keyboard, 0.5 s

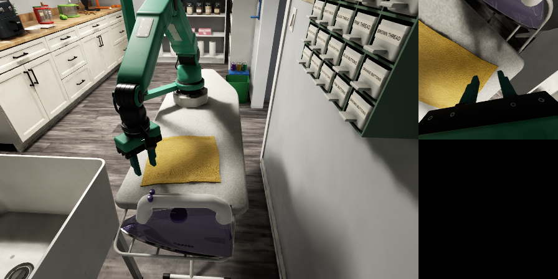R -184 446 484, 0 100 0, -65 0 -76, 41. Camera 1389, 0 59 81, 100 0 0

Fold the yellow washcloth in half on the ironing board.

> a2 f10 s1
